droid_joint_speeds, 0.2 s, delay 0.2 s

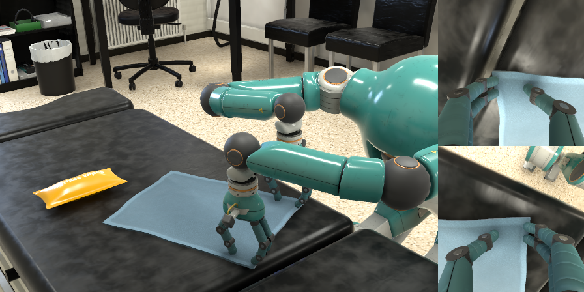R joints 113 68 -54 138 95 -100 -20, 407 -135 20, 0 0 -100, -42 91 0, 40, tips 0 -29 146, 12 28 147, -12 28 147. L joints 131 33 -72 67 -91 95 -3, 633 -24 19, 0 -1 -100, 41 -91 1, 40, tips 0 30 146, 12 -28 147, -12 -28 146. Torso joints 125. Camera 1220 749 693, -52 -75 -40, -81 58 -4

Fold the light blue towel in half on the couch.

[0.00, 0.00, 0.00, 0.00, 0.00, 0.00, 0.00, 0.68, 0.000, 0.000, 0.000, 0.000, -0.002, -0.007, 0.000, 0.009, -0.002, 0.01, 0.01, 0.00, 0.02, -0.01, 0.00, 0.02, 0.68, 0.000, 0.000, 0.000, 0.000, 0.000, 0.000, 0.000, 0.000, 0.000, -0.001]
